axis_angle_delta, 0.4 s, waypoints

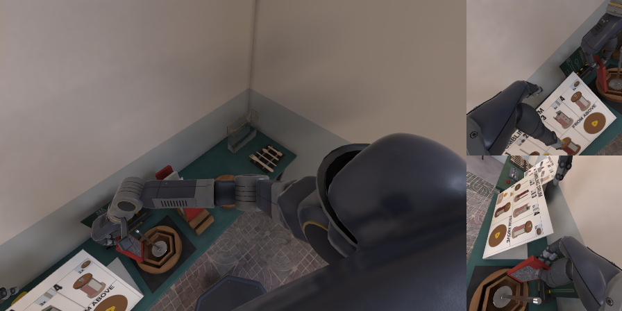R 437 157 238, 1 1 -100, 30 95 2, 5, tips 15 36 124, 24 56 125, 7 56 126, -10 42 56, -22 42 51. L 342 360 344, 0 0 -100, -100 -1 0, 96, tips 15 12 123, 21 -106 124, 4 -106 125, -13 -107 122, -28 -104 102. Base. Camera 95 -41 885, 50 -34 -79, -56 -83 0

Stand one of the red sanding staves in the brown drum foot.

right position: 0.0 0.0 -1.0; gripper: 0.0; thumb: 0.1 1.1 -0.3; index: -0.1 -0.5 -0.2; middle: -0.1 -0.6 -0.3; ring: 0.0 0.0 0.0; little: 0.1 -0.1 0.1
left position: 0.1 0.1 0.0; rotation: 0.53 0.16 -0.83 0.5
base: 0.0 0.0 0.0
